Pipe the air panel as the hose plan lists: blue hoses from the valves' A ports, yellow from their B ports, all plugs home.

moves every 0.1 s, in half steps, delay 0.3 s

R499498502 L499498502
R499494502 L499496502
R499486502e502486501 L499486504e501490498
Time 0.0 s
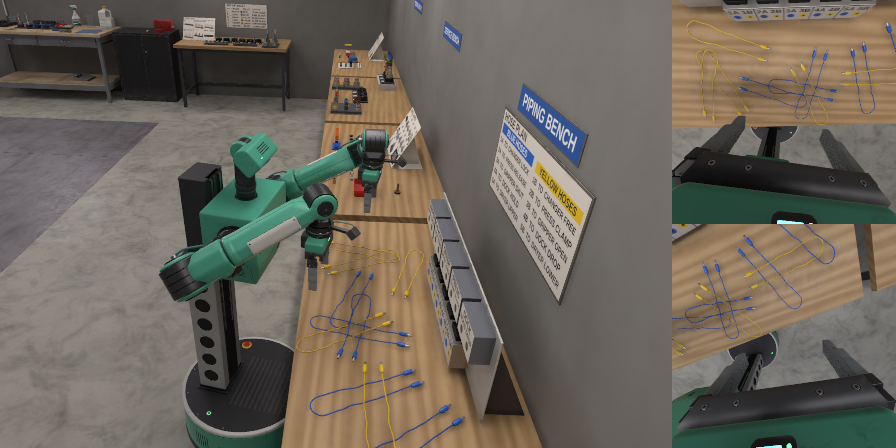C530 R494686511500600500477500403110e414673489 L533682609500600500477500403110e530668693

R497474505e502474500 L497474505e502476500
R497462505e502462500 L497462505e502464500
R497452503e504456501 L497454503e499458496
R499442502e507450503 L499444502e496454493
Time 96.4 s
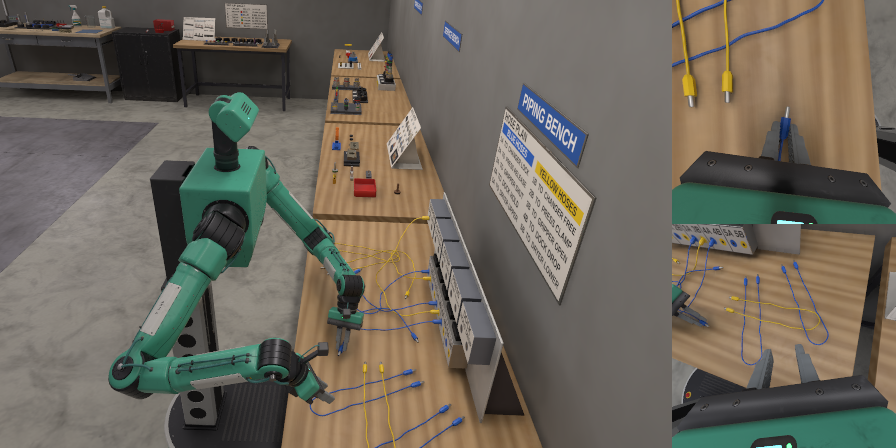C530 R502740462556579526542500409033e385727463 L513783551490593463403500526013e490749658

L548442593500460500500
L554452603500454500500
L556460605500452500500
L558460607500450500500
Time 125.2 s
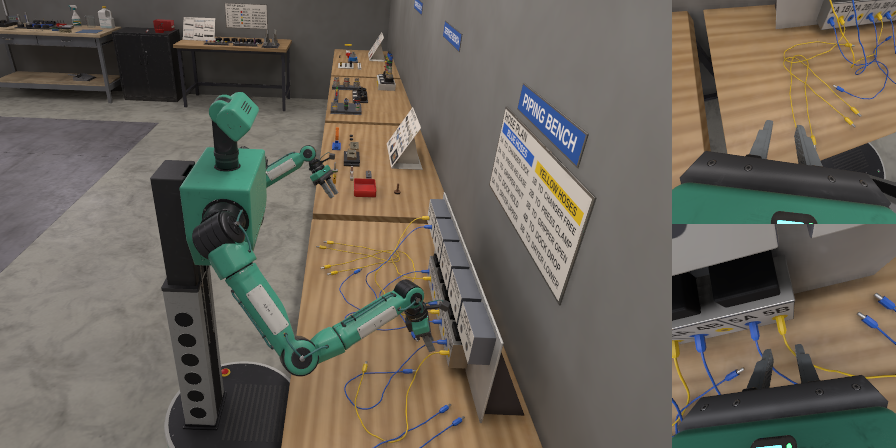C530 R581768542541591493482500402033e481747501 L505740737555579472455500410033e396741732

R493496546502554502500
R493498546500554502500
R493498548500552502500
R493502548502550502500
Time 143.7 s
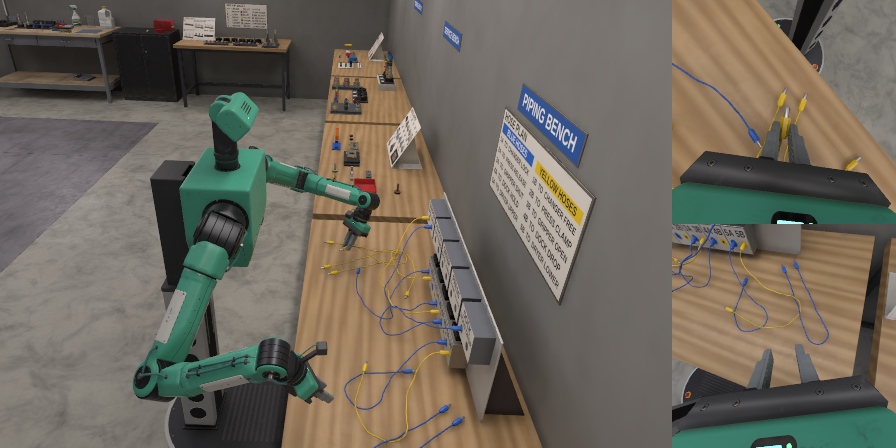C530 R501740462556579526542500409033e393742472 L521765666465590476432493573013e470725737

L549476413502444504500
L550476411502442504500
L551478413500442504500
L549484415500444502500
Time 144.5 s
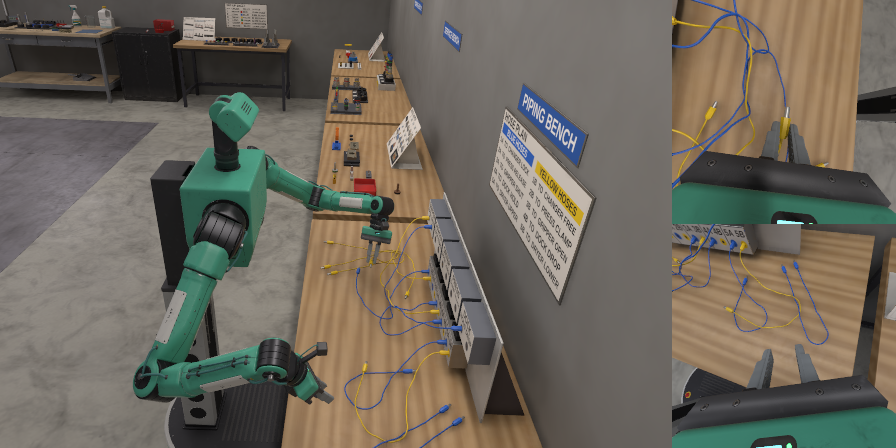C530 R501740462556579526542500409033e393742472 L543757628489590458401487498013e487735713

L551496415498442502500
L551494415498442502500
L551494415498444502500
L551494417496444502500
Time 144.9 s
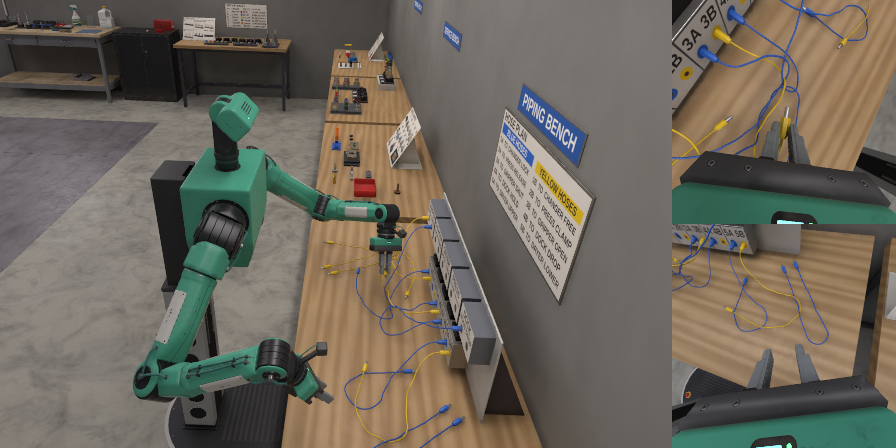C530 R501740462556579526542500409033e393742472 L555756610504590456410483459013e494738697

L549494419496444502500
L549494421496444500500
L549494421498444500500
L549492423498442500500
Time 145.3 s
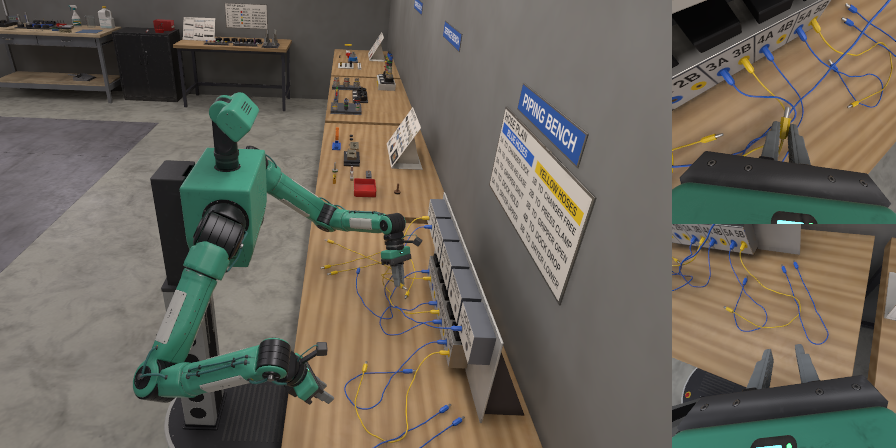C530 R501741462556579526542500409033e393742472 L566755591519589459435480427013e500739678

L549492423496444500500
L549508425496446500500
L545526435496452500500
L529556461498470498500
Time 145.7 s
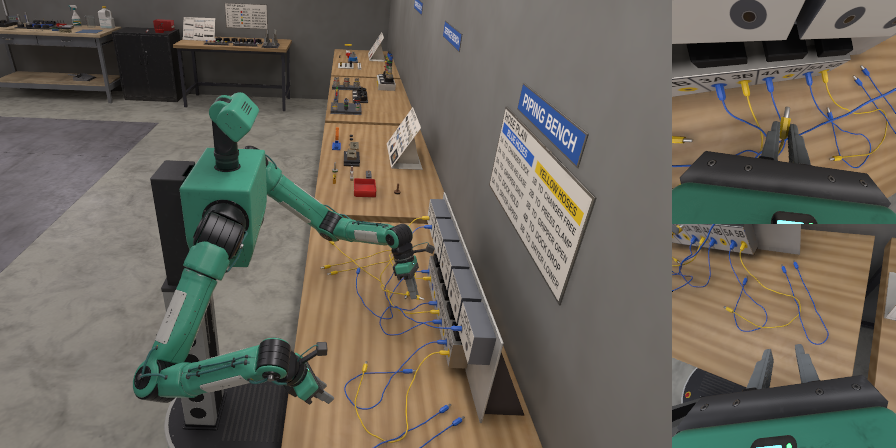C530 R501740462556579526542500409033e393742472 L577754574533589468471478407013e504735657

L516580488
L508584504
L504570506500500500500
L502550504
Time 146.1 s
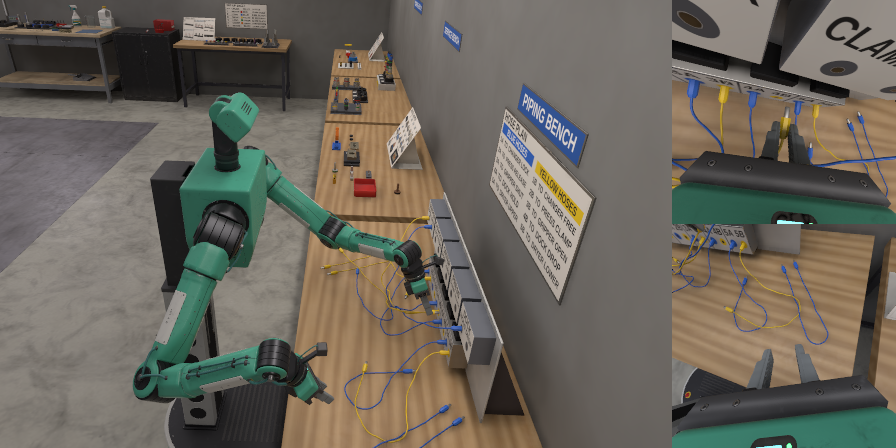C530 R501741462556579526542500409033e393742472 L586762562541588477498476403013e503734644

L500534502
L498518502
hold
hold
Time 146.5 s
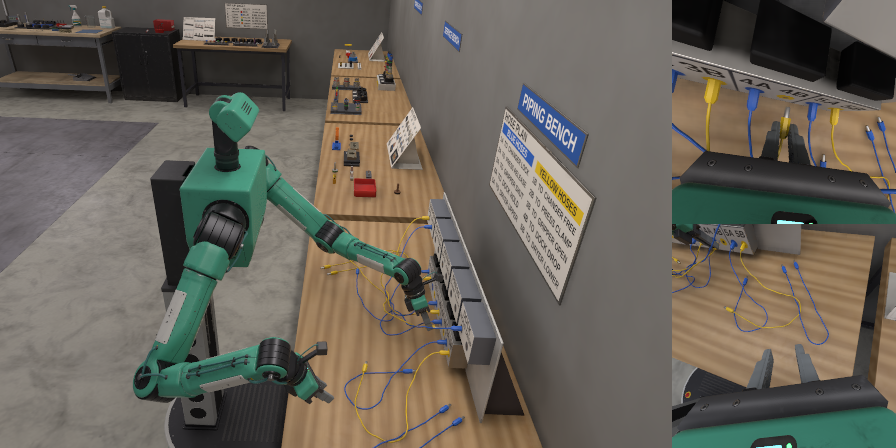C530 R501740462556579526542500409033e393742472 L587776562541588477498476403013e500736642

hold
hold
hold
L498496504
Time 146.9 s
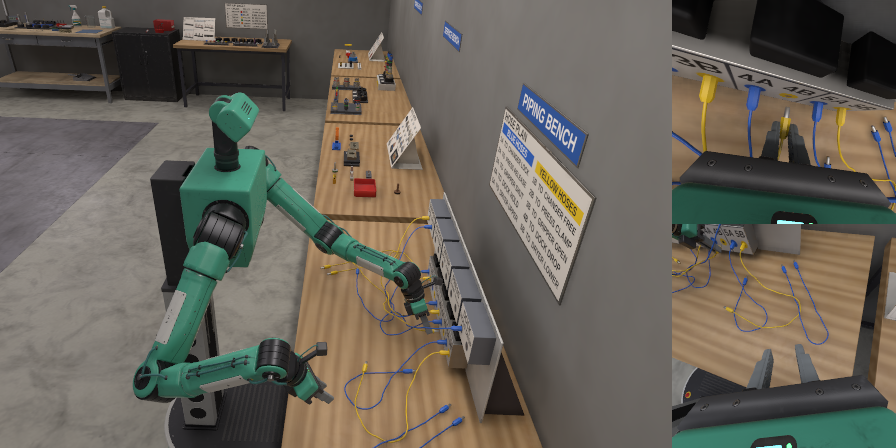C530 R501740462556579526542500409033e393742472 L587778562541588477498476403013e500737642

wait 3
L500498502
L504500502
L506500502
L508498502
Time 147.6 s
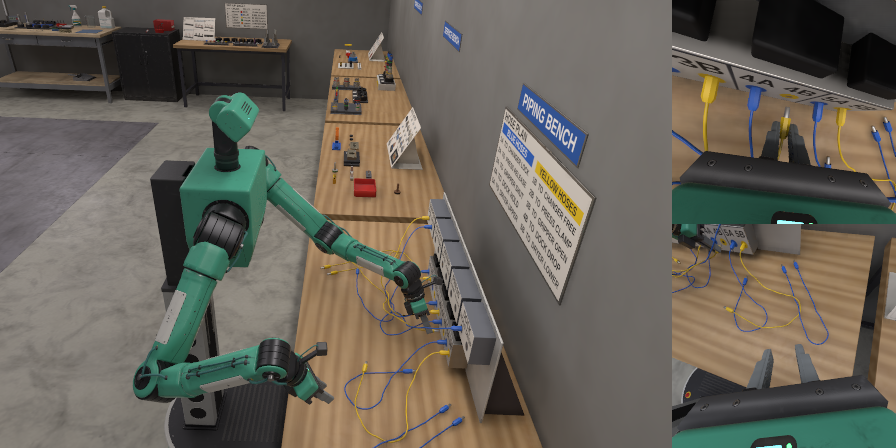C530 R501740462556579526542500409033e393742472 L587777563541588477498476403013e500737643

L510498502
L510498502
L508498502
L508496502
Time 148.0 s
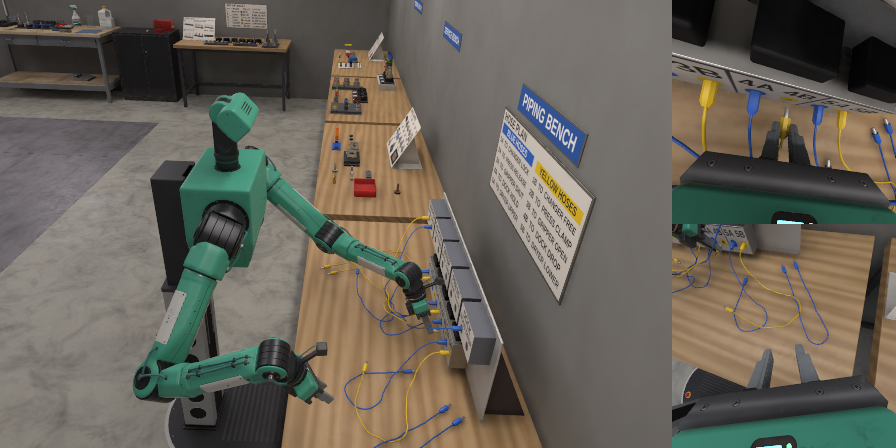C530 R501740462556579526542500409033e393742472 L589778563541588477498476403013e501735642

L510496500
L510498500
L508498500
L510498502
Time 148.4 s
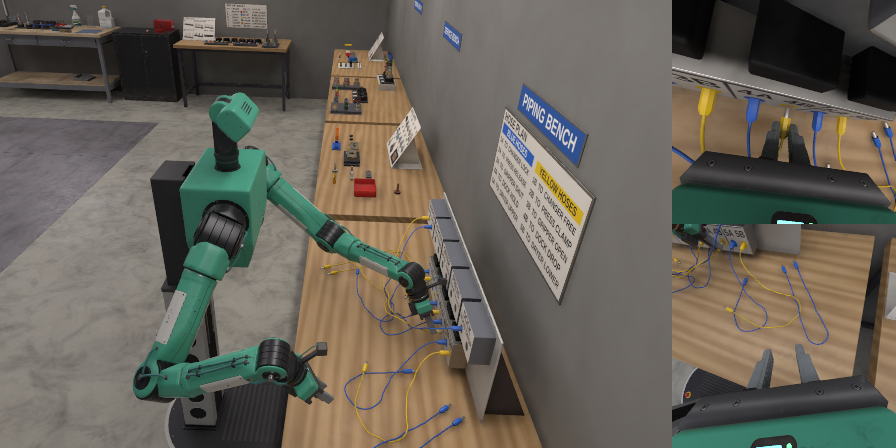C530 R501740462556579526542500409033e393742472 L591778563541588477498476403013e502733640

L512498502
L514496502
L514496502
L516498502
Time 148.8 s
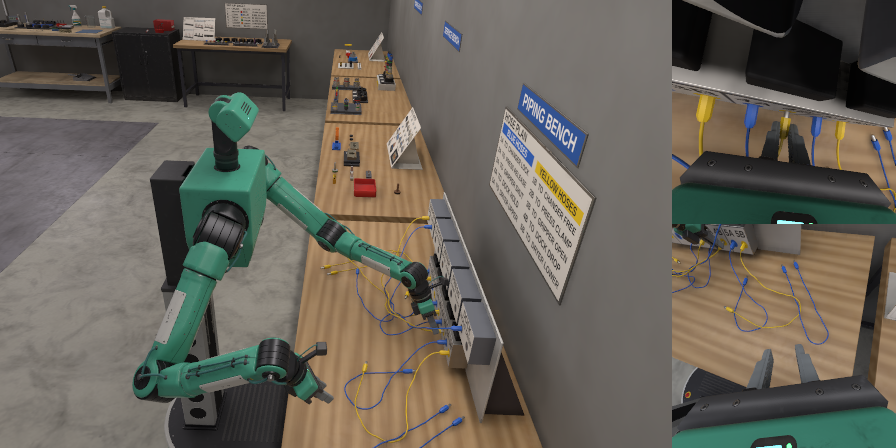C530 R501740462556579526542500409033e393742472 L593778563541588477498476403013e503732639

L520498502
L518498502
L500498502500500498500
hold
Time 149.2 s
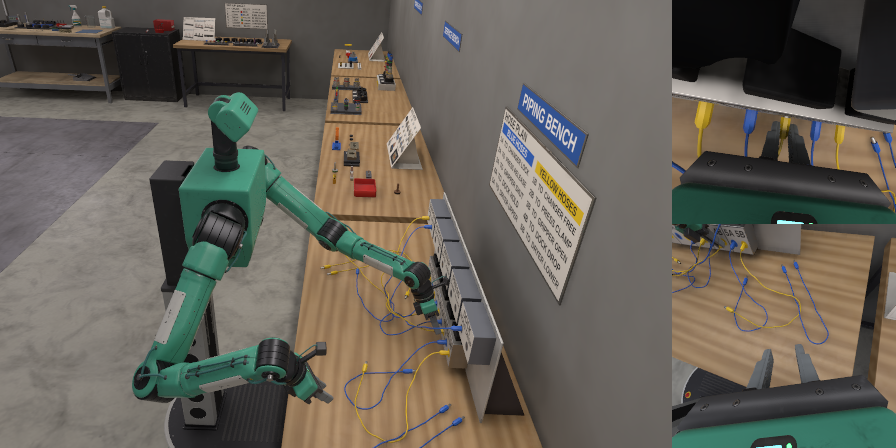C530 R501740462556579526542500409033e393742472 L595778562540589477498476403013e504730637

hold
hold
hold
hold
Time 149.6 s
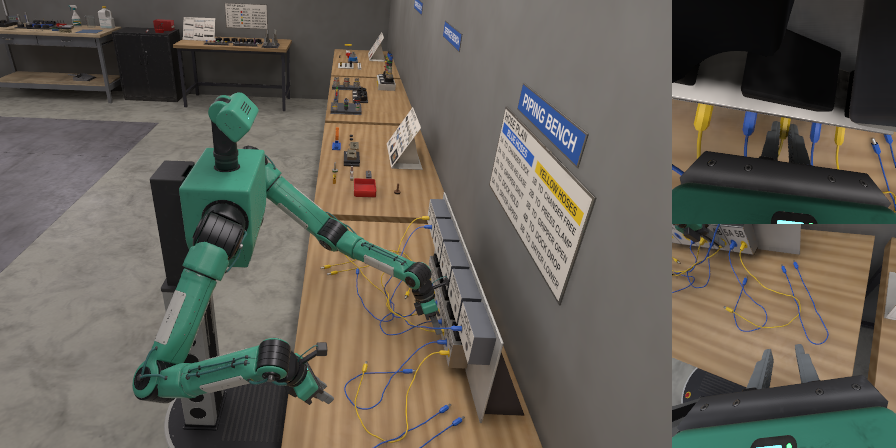C530 R502740462556579526542500409033e393742472 L595778562540589478498476403013e504730638

L500496502498500498520
L500496502498500496500
hold
hold
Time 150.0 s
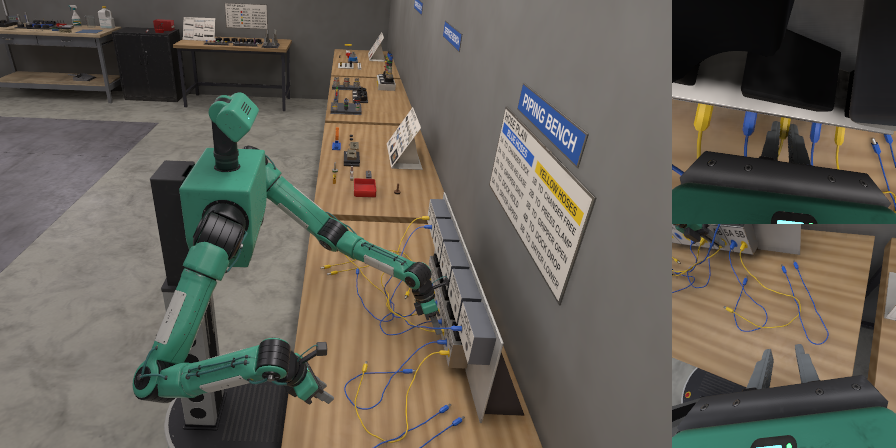C530 R501740462556579526542500409033e393742472 L595778562540589477498476403013e504730638

hold
hold
L496494504
L494478504
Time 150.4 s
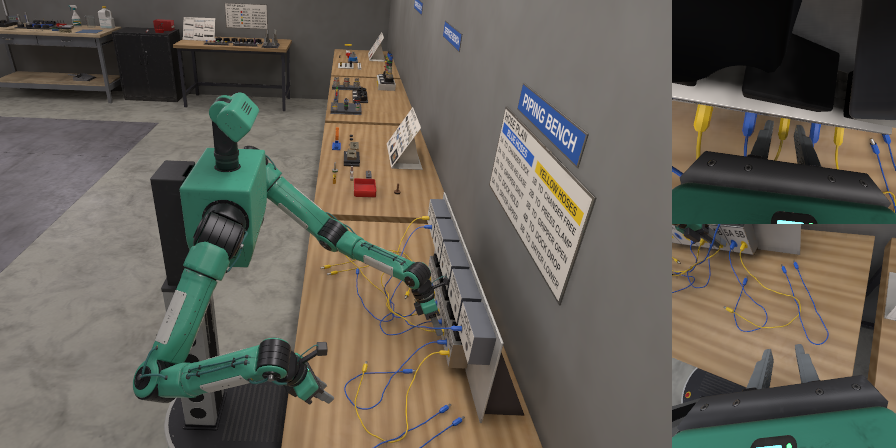C530 R501740462556579526542500409033e393742472 L595778562541588477497476403033e503731638

L488458502
L482436502
L476420506500502500500
L464410517502510500500
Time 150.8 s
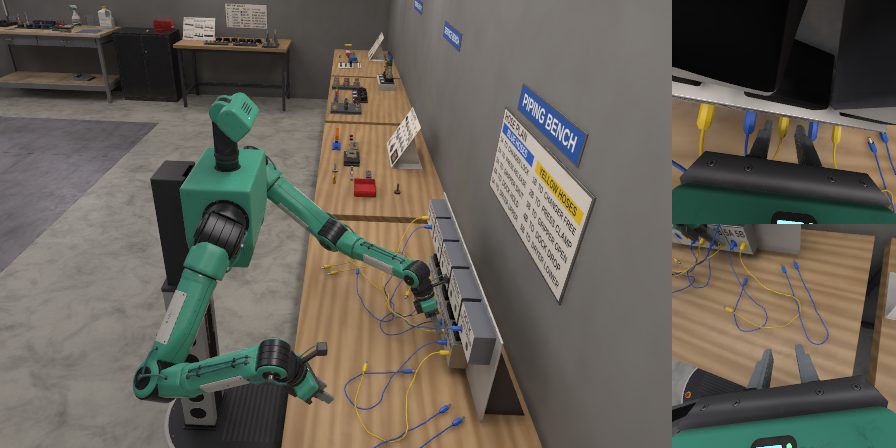C530 R501740462556579526542500409033e393742472 L594773563541588477497476403033e504731639

L453422533502524500500
L445460553504540500500e501520574
L441496567506552500500e494528590
L437514571506556500500e486530594
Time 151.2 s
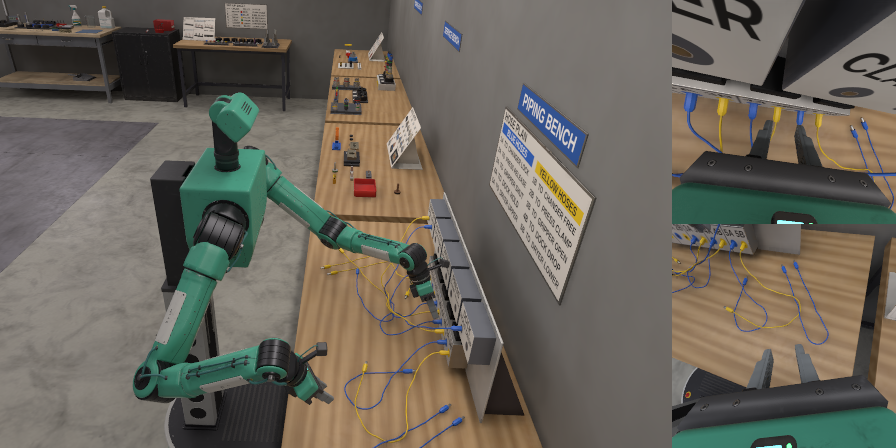C530 R501741462556579526542500409033e393742472 L587757565540588474489476403033e504732647

L435516571504558500500
L435516571504558498500
L435514573504558498500
L433514573504558498500
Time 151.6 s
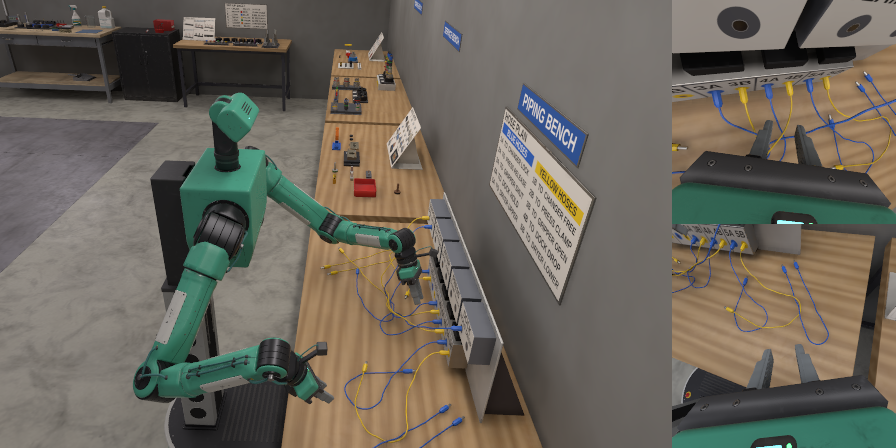C530 R501740462556579526542500409033e393742472 L575757580529589464453481414033e501739666

L435514573504558498500
L437516573504558498500
L437514573502558498500
L437512575502558496500
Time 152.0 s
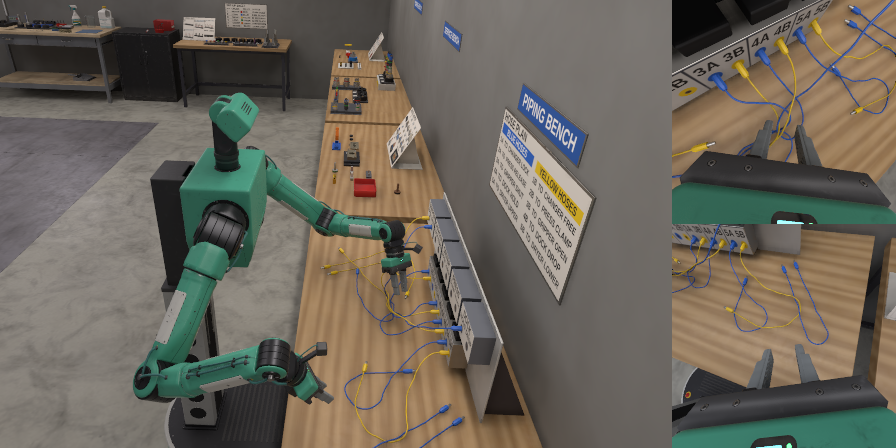C530 R501740462556579526542500409033e393742472 L560761596513590458419485444033e496741685

L437512575502558496500
L435510577500558496500
L435508577500558496500
L437506577500558496500
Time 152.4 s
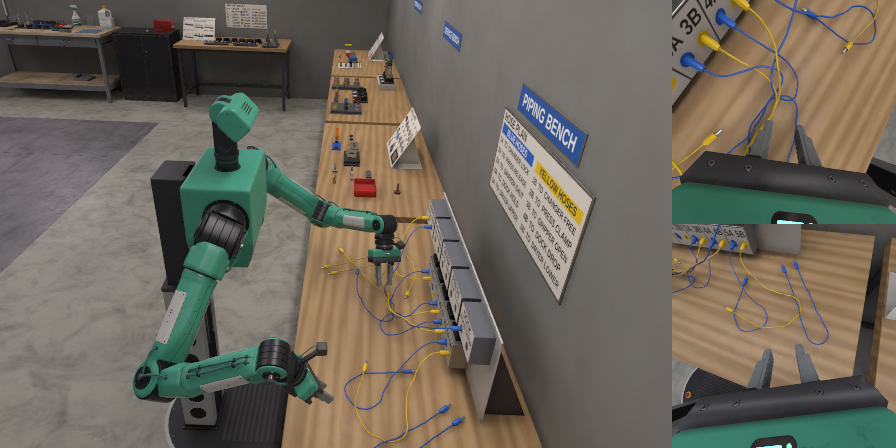C530 R501740462556579526542500409033e393742472 L548763609500590457403489477033e490740701

L437506577500558496500
L437508577498558496500
L437510577498556496500
L437510579498556498500
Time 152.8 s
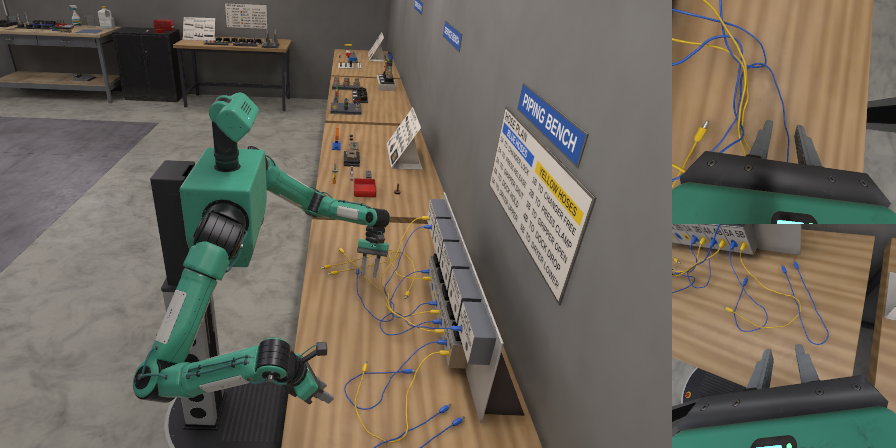C530 R501740462556579526542500409033e393742472 L535765625485591460402492518033e483737715

L439508579498558498500
L439508577498556496500
L441510573498554496500
L445514569496550498500
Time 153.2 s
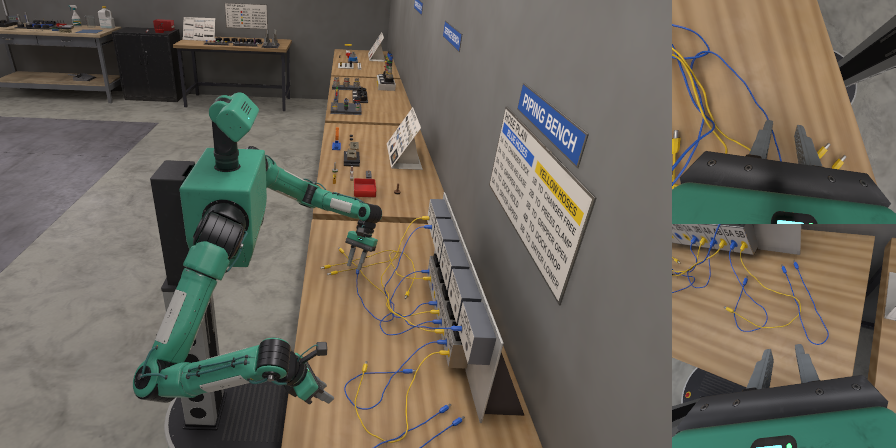C530 R501740462556579526542500409033e393742472 L521767643472591469421496561033e476732728

L453520561496544498500
L461528551498536500500
L471530541500528500500
L480530526500518500500
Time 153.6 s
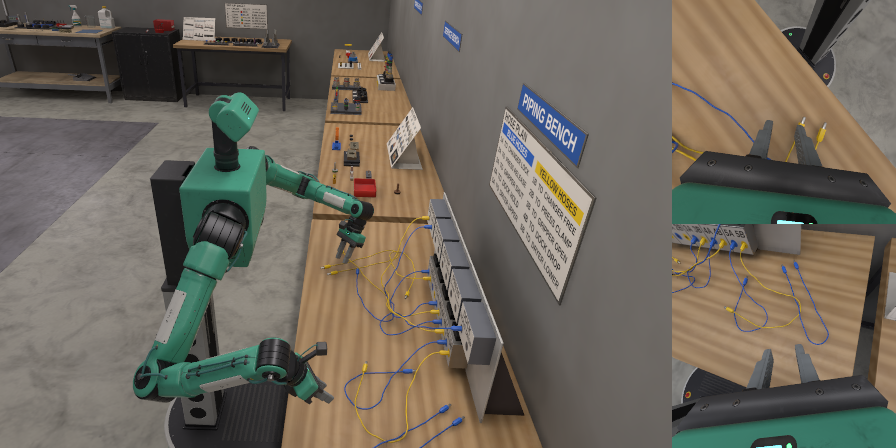C530 R501740462556579526542500409033e393742472 L511770655465591477443499582033e468727737

L488526516498510500500
L494514506
L498502502500502498500
hold
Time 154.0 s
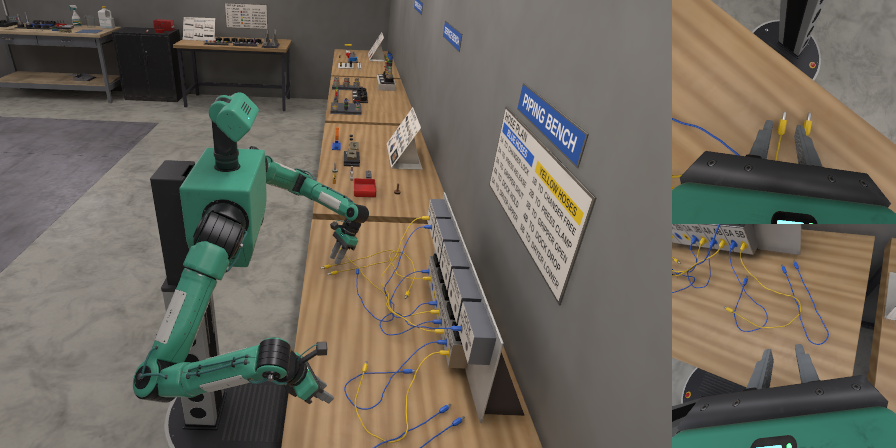C530 R501740462556579526542500409033e393742472 L506777662462590481457500590033e464726740

hold
hold
hold
L498500500
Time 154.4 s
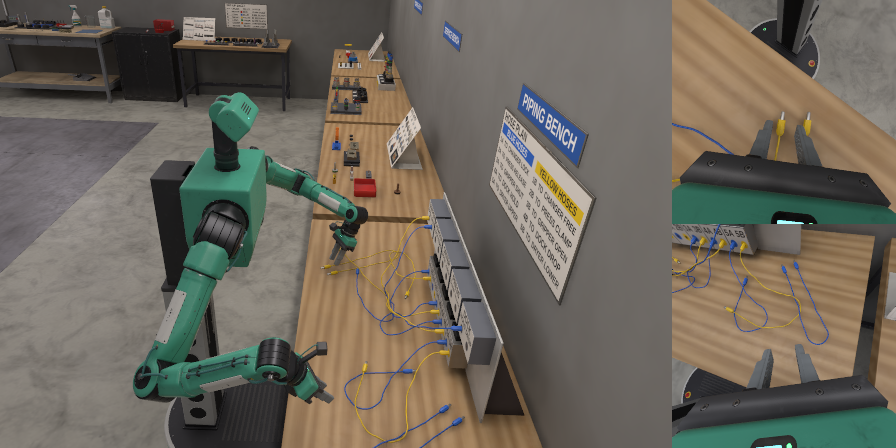C530 R501740462556579526542500409033e393742472 L506777662462591482457500590033e464726740

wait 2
L500510500
L500524500500498500500
L502538502
L502544502
L502542502
L500536502
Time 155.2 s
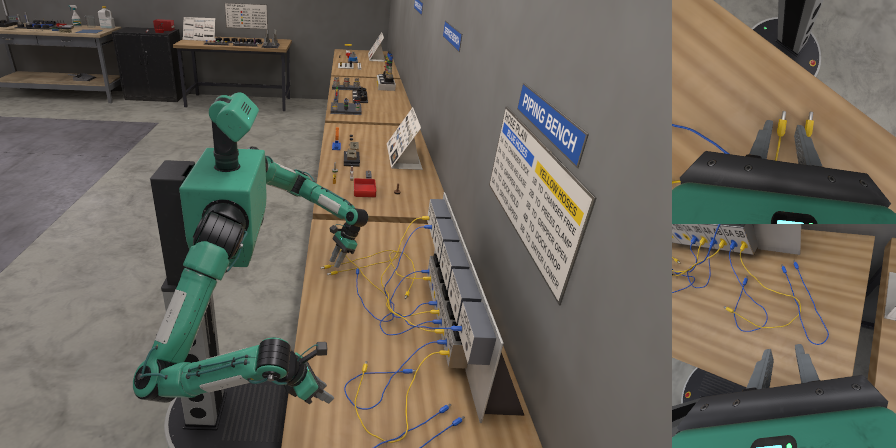C530 R501740462556579526542500409033e393742472 L507782662462591482457500590033e463727739

L500526502
L500520500
hold
hold
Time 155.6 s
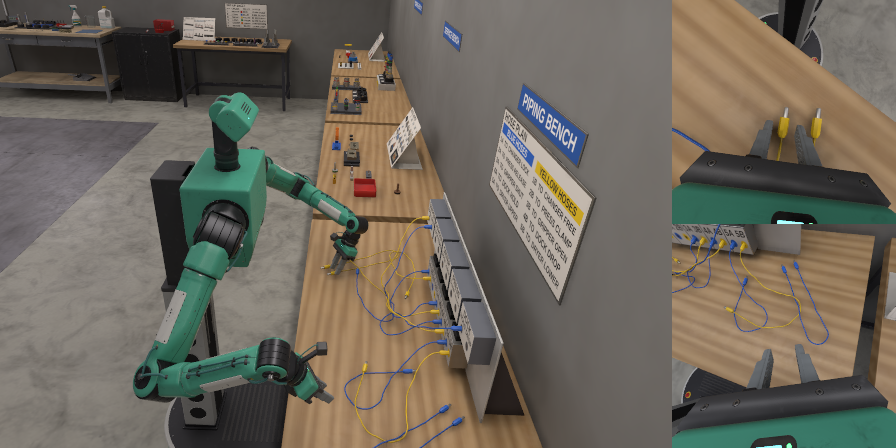C530 R501740462556579526542500409033e393742472 L507790662462591482457500590033e463730737

L498500502
hold
L498500502500500500467
hold
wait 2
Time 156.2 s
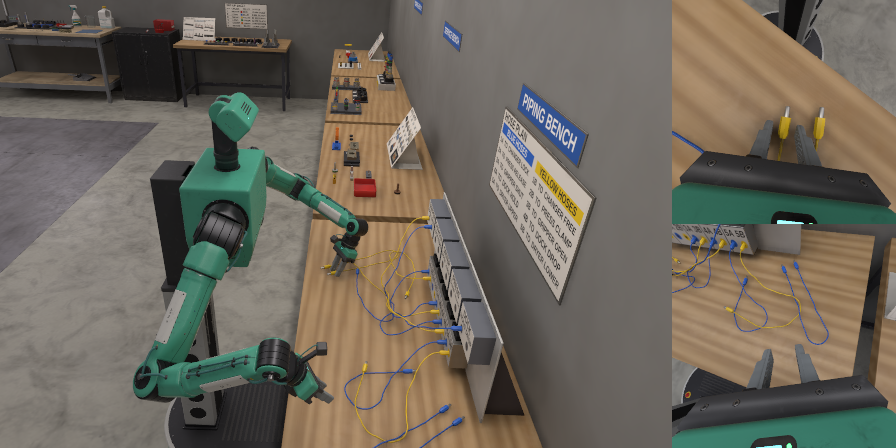C530 R501740462556579526542500409033e393742472 L507791662462591482456500590033e463730737

L498498500
L500484502
L504466502
L508442504500498500500
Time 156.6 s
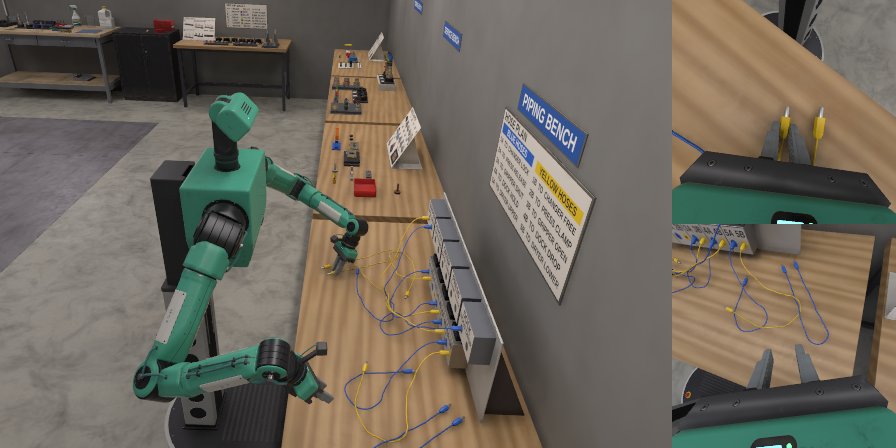C530 R501740462556579526542500409033e393742472 L507791662462591482456500590014e463730737

L512426502500494500500
L524418490500480500500
L534424475500464500500
L539434463500452502500
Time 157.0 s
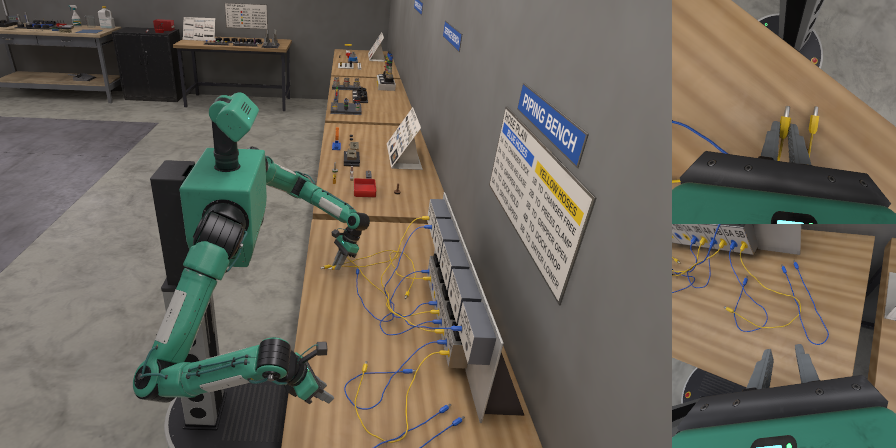C530 R501740462556579526542500409033e393742472 L509780662463591481455500589014e464727739

L541446459498446500500
L543460459498444500500
L541472461500446500500
L541480461500446500500
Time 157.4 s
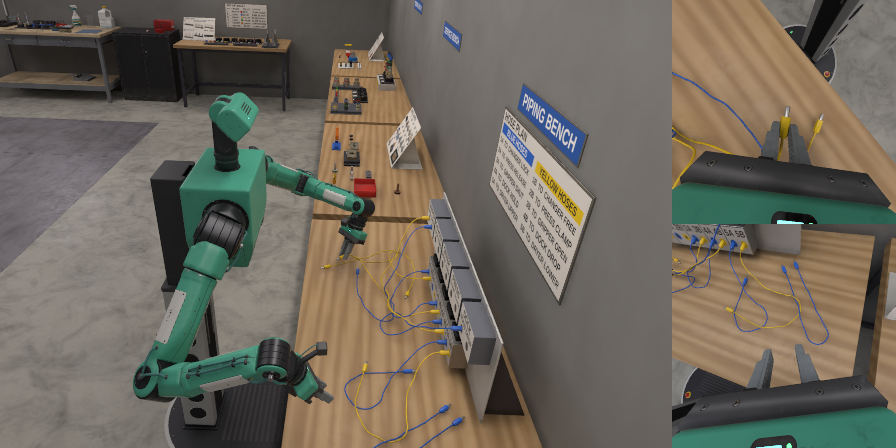C530 R501740462556579526542500409033e393742472 L518766655470591470429500570014e468726737

L543482461500444498500
L541484461500444498500
L541484463500446500500
L541484463500446500500
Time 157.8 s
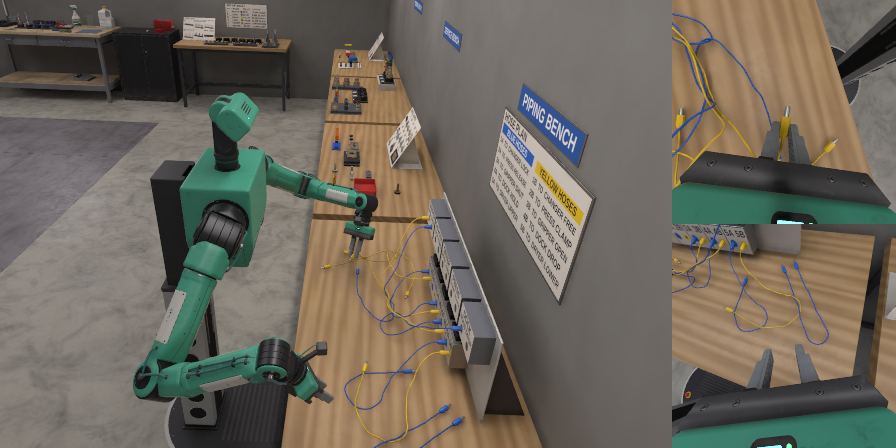C530 R501740462556579526542500409033e393742472 L527761647485591461407500536014e471728734

L543482463500444498500
L543484463500444498500
L543488465498444500500
L543492467498446500500
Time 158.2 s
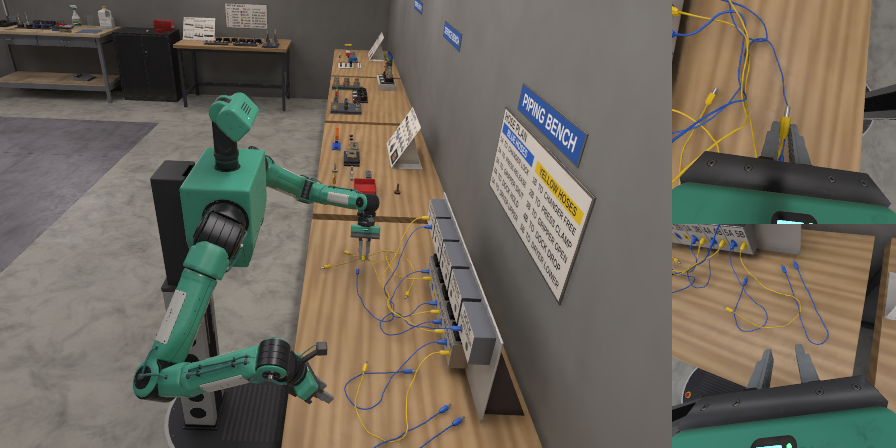C530 R501740462556579526542500409033e393742472 L536758639501591458400500496014e475732728

L543496467500446498500
L541498467500444498500
L541496467500444500500
L541496467500446500500
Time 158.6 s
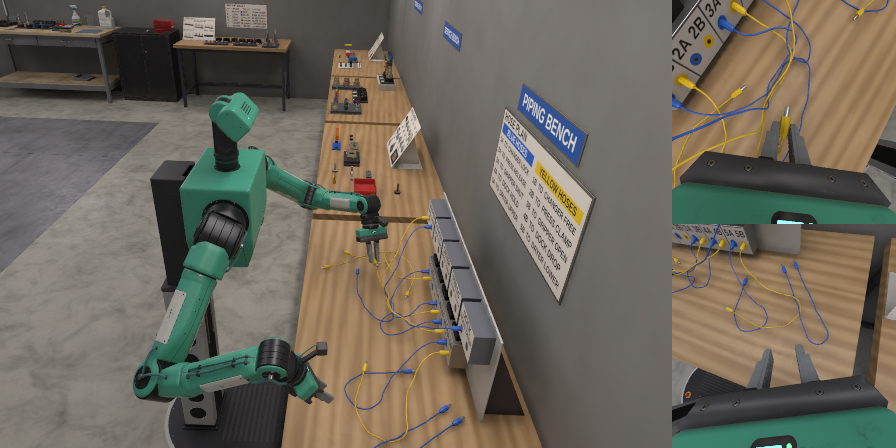C530 R501740462556579526542500409033e393742472 L546757632518591462410500457014e480736720

L543498467500446500500
L541500469500444500500
L539502469500444498500
L538518471502446498500
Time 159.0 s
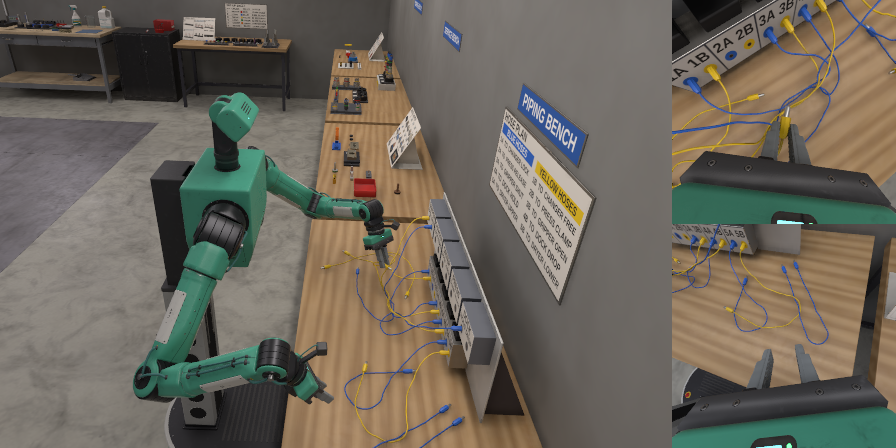C530 R501740462556579526542500409033e393742472 L556757624531591472434500425014e485740709

L540536471500446500500
L544554471500446500500
L548562473500448498500
L558558481500462498500
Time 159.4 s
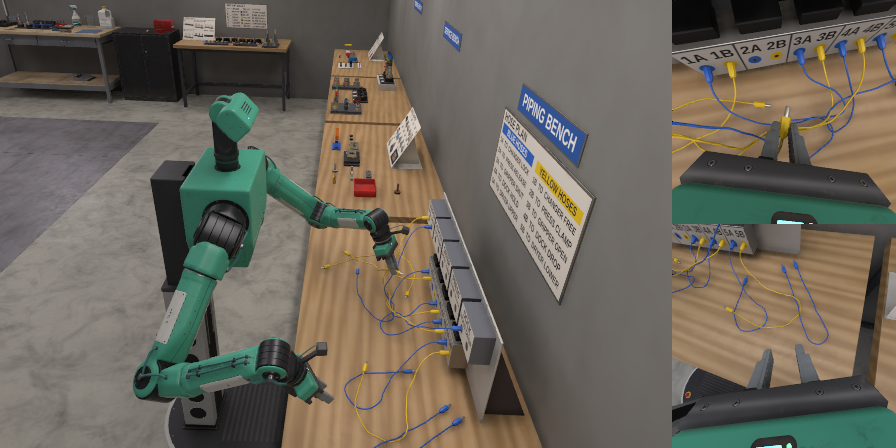C530 R501740462556579526542500409033e393742472 L565761618540591487470500405014e490744694

L568548489500480498500
L568536497500492500500
L560526501
L544516501
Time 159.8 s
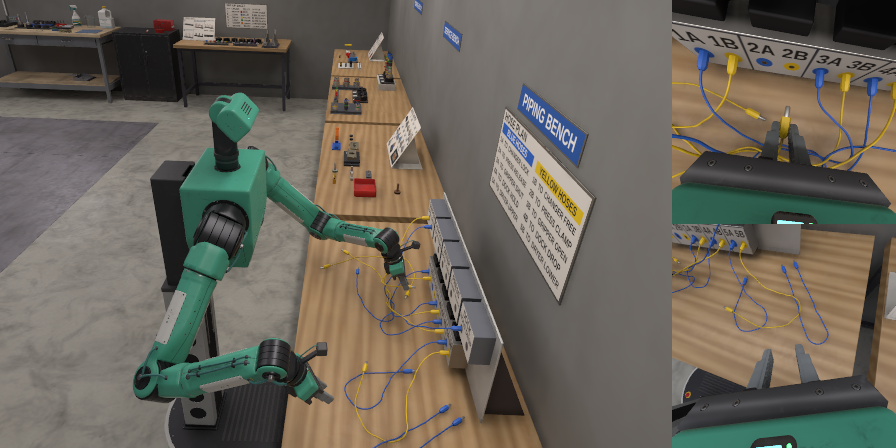C530 R501741462556579526542500409033e393742472 L578773613542591499497500400014e493746680

L530510501
L514506502
hold
hold
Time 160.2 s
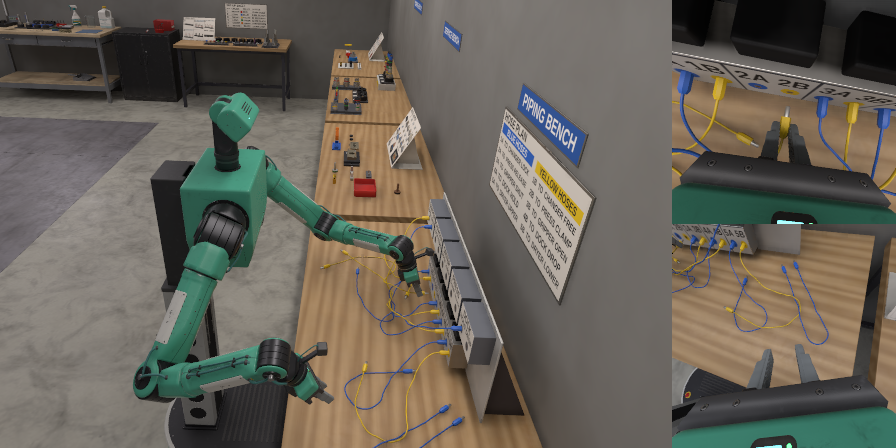C530 R501740462556579526542500409033e393742472 L588778613542591500498500400014e497743675

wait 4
L500498502
L502498502
L506498502
L508498500
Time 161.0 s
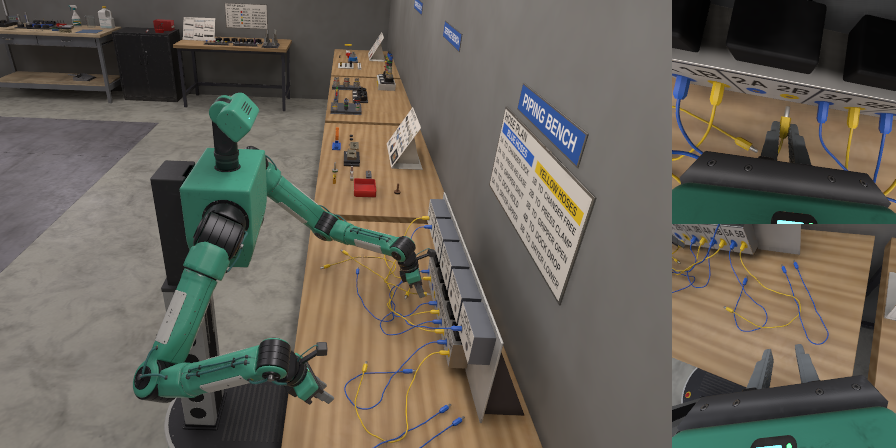C530 R501740462556579526542500409033e393742472 L589778613542591500498500400014e497743675

L510496500
L510496500
L508498502
L508500502
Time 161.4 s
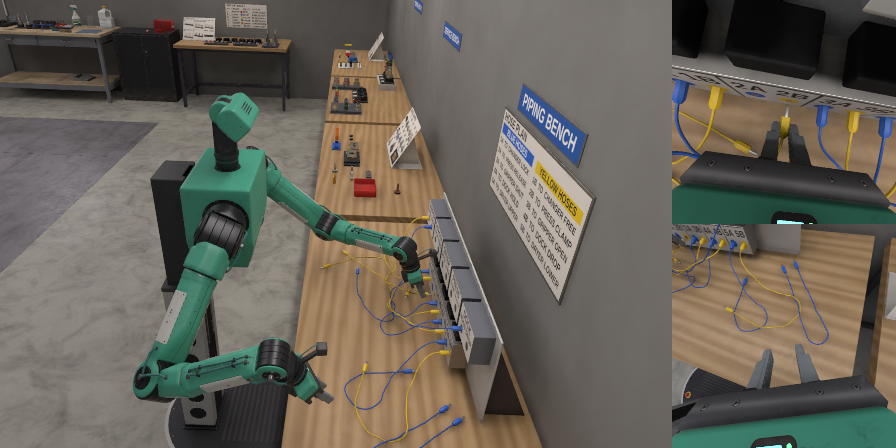C530 R501740462556579526542500409033e393742472 L591778613542591499498500400014e498742674

L508498502
L508496502
L510498500
L512498500
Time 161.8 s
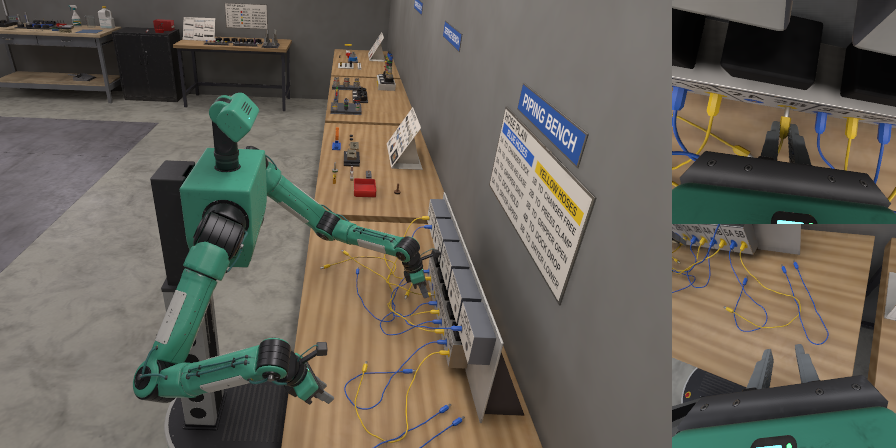C530 R501740462556579526542500409033e393742472 L593778613542591500498500400014e499741673

L512498500
L512498500
L514498500
L516498502
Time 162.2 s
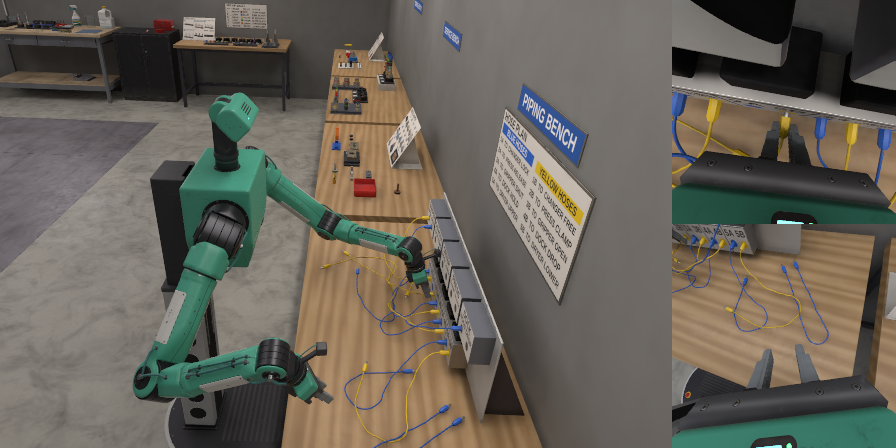C530 R501740462556579526542500409033e393742472 L595778613541591500498501400014e500739671

L518498502
L518498502
L500498502500500498500
hold
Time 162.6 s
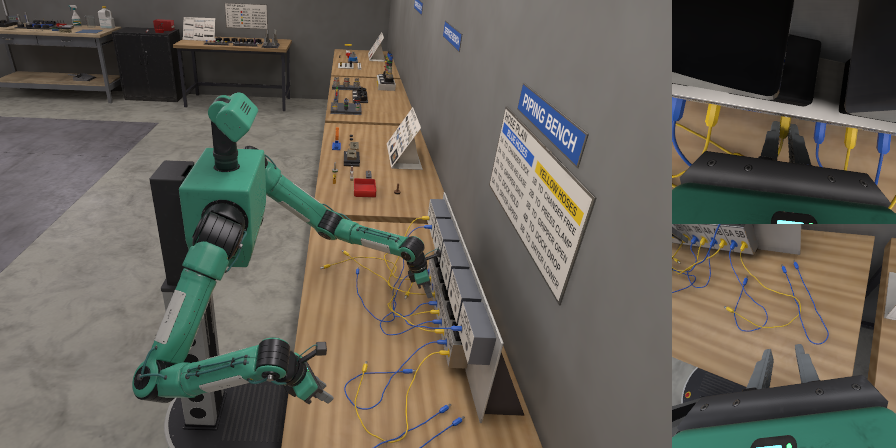C530 R501740462556579526542500409033e393742472 L596778613541591500498501400014e501738670

hold
hold
hold
hold
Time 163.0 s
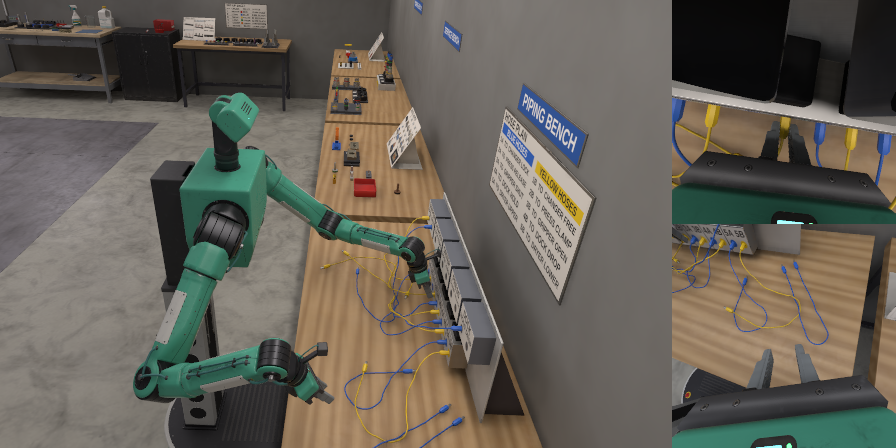C530 R502740462556579526542500409033e393742471 L596778613541591500498501400014e501739670

hold
hold
L498498502500500500500
hold
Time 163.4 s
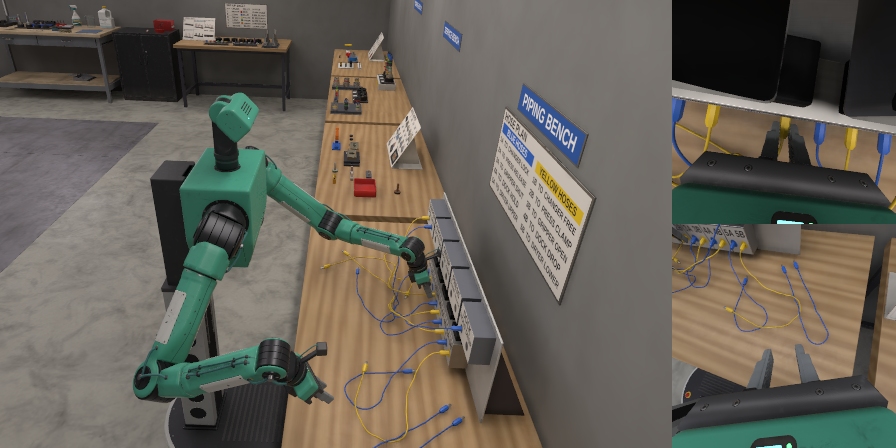C530 R501740462556579526542500409033e393742472 L596778613541591500498501400014e501739670

hold
hold
R498498502500500500467 L498498502500500500519
hold
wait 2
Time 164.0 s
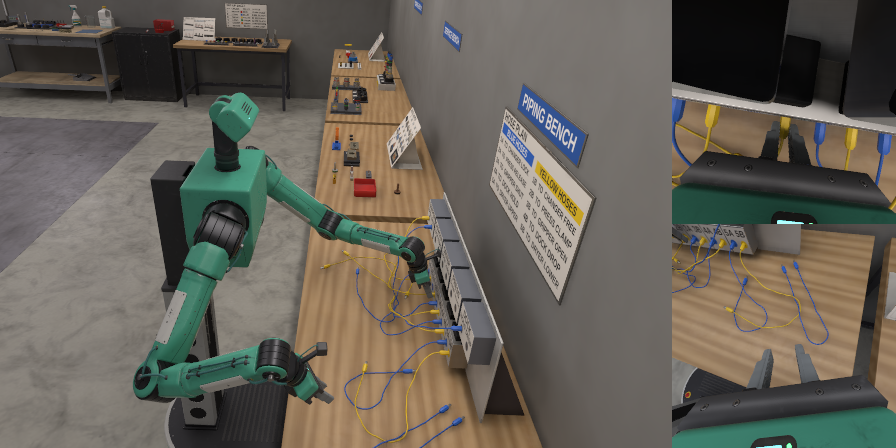C530 R501741462556579526542500409026e393742472 L596778613541591500498501400016e501739670

hold
R504500510 L488492502498500498500
R516506522498502502500 L472482502498500496500
R531514537498504504500 L454468505
